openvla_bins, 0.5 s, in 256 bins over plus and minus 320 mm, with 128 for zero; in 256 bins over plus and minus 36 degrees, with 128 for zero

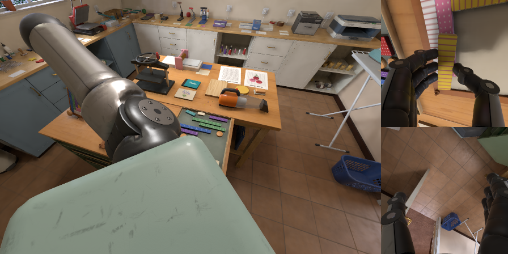R 462 370 72, 0 62 79, -44 -71 55, 126, tips 0 -75 145, 23 74 147, 0 74 147, -23 74 147. L -285 -3 839, 25 68 68, -86 -16 48, 21, tips 0 22 145, 23 -18 146, 0 -17 146, -23 -16 146. Base. Head 64 52. Camera 728, 0 -62 -79

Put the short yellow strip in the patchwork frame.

128 128 128 128 128 128 255 128 128 128 128 128 128 128 128 128 128 128 128 116 132 127 126 113 100 13 128 128 128 128 128 128 128 128 128 128 128 128 128 128 128 128 128
